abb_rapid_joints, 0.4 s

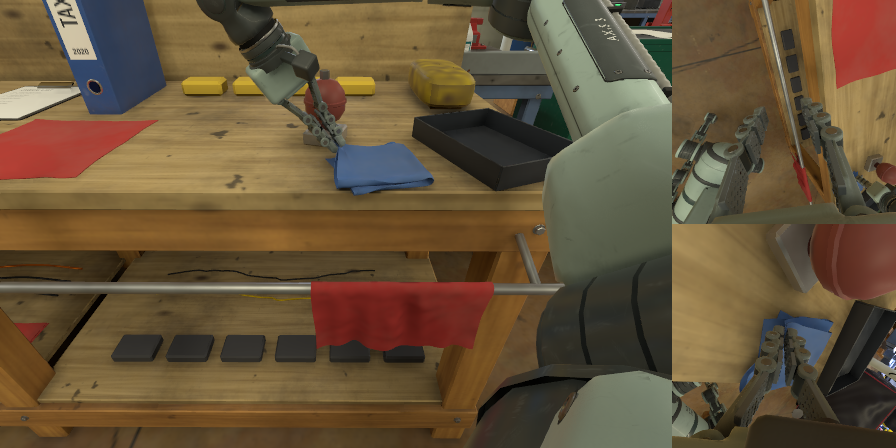R joints 125 52 -121 92 90 -115 51, 514 -435 902, -20 -52 -83, -31 -77 56, 2. L joints 134 26 -117 69 -50 80 -98, 651 103 1047, 25 -24 -94, 66 -67 34, 44. Torso joints 229. Camera 131 -62 1106, 58 -58 -58, -70 -71 0
T_ROB_R: MoveAbsJ [125.1,52.2,-120.5,91.9,90.0,-115.2,51.2], vmax, fine, tool0;
T_ROB_R: g_MoveTo 2.4;
T_ROB_L: MoveAbsJ [133.9,25.8,-116.5,69.0,-49.8,80.1,-98.0], vmax, fine, tool0;
T_ROB_L: g_MoveTo 44.1;
Set_torso [229.4];

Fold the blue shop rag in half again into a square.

T_ROB_R: MoveAbsJ [123.0,51.8,-120.9,92.8,89.0,-114.0,52.1], vmax, fine, tool0;
T_ROB_R: g_MoveTo 3.0;
